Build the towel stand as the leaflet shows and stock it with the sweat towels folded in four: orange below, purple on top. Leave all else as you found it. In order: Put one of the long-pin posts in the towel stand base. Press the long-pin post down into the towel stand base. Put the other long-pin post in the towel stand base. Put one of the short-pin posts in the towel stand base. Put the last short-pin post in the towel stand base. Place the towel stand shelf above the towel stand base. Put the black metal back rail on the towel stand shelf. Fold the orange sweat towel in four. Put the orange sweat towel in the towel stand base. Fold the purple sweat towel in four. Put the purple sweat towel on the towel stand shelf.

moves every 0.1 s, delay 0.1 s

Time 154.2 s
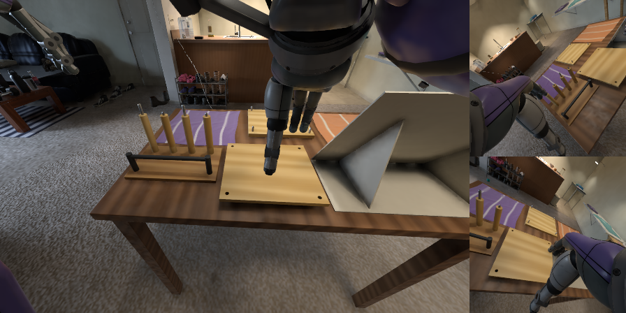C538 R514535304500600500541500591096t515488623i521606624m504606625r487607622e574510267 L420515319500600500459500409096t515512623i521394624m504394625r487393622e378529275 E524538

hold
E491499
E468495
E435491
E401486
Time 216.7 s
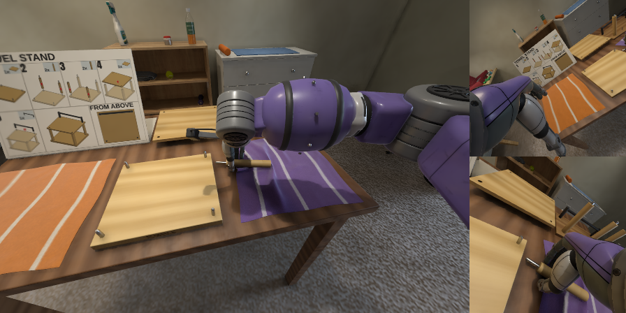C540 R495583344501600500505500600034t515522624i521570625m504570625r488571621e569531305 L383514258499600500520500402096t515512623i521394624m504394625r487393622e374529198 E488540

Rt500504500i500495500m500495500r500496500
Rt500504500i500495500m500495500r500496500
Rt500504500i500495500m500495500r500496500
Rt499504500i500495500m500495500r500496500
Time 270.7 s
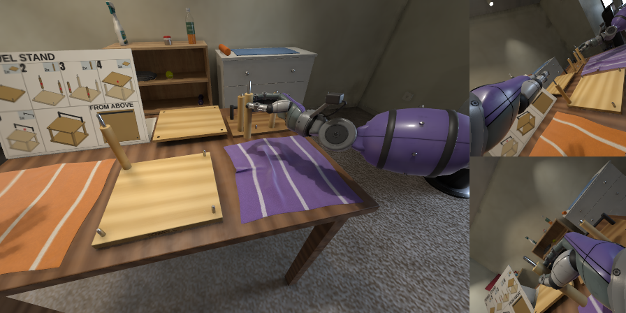C540 R507546361401500513513496599016t515530625i520561626m504561625r488558622e605532282 L387537290517593534456538419029t556396574i527357597m505347602r483355598e375539194 E488540

R463501489500489500500
R464502490500490500500
R464503489500492500500
R464504488500493500500e480500517
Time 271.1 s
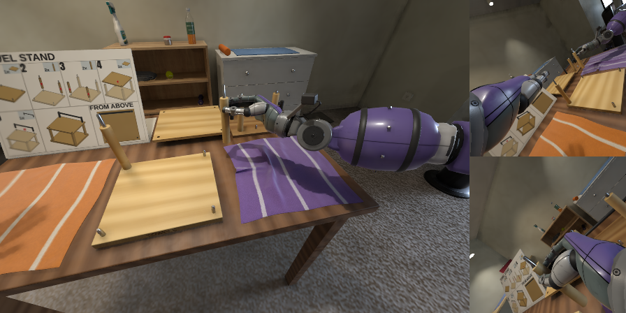C540 R491547356400500498498496600016t515530625i520561626m504561625r488558622e598535289 L387537290517593534456538419029t556396574i527357597m505347602r483355598e375539194 E488540

R469503490500494500500t500522493i500485495r500495498e482499514
R474503493500495500500e483501512
R481502495500497500500
R486503496500498500500
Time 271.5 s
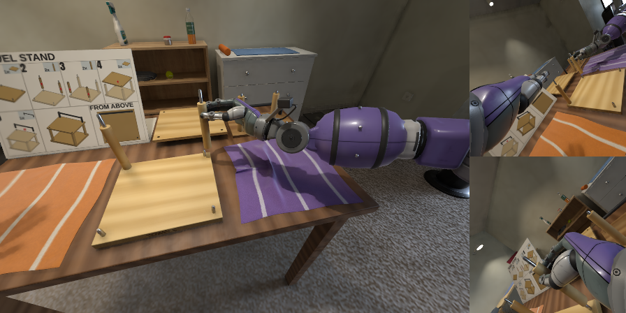C540 R479548352400500490490496599016t515529625i521560626m504561625r487558622e590535295 L387537290517593534456538419029t556396574i527357597m505347602r483355598e375539194 E488540

hold
R498501500
hold
hold
R502501500501500501500m500498499r501494498
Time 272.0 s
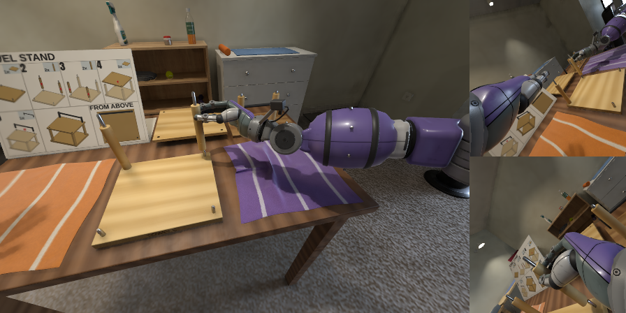C540 R476549351401500489489496599016t515529625i521560626m504561625r487558622e588536296 L387537290518593534456538419029t556396574i527357597m505347602r483355598e375539194 E488540

R504502500503500502500
R504502501
R502503500
R500503500
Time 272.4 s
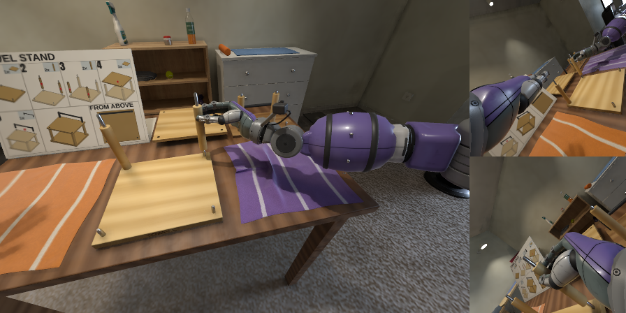C540 R477549351401498489489493599016t515529625i521560626m504561625r487558622e588538296 L387537290518593534456538419029t556396574i527357597m505347602r483355598e375539194 E488540

R499503500
R499503500
R500504500
R500504500
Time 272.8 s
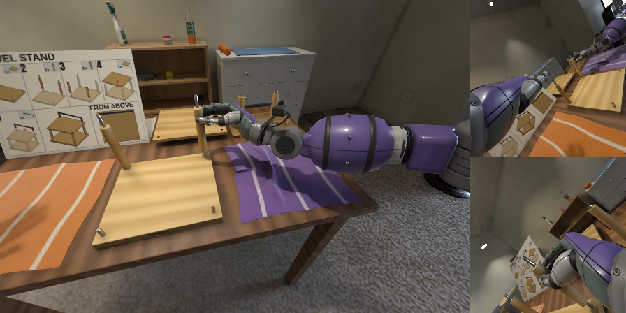C540 R477551351401498489489493599016t515529625i521560626m504561625r487558622e588538296 L387537290518593534456538419029t556396574i527357597m505347602r483355598e375539194 E488540

R500504500
R500505500
R500506500
R501506500
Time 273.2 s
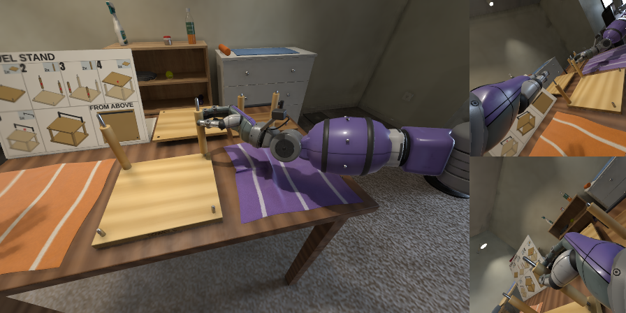C540 R477553351401498489489493599016t515529625i521560626m504561625r487558622e588539296 L387537290518593534456538419029t556396574i527357597m505347602r483355598e375539194 E488540

R501506501
R500506501
R499506500t499522493m499499500r501494497
R500505499
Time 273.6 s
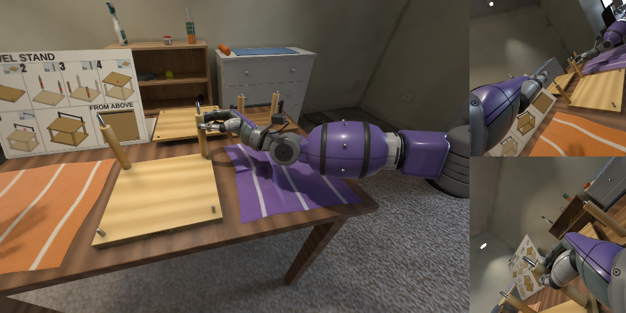C540 R477556351401498489489493599016t515529625i521560626m504561625r487558622e587541296 L387537290518593534456538419029t556396574i527357597m505347602r483355598e375539194 E488540

R500504500
R500502500
hold
hold
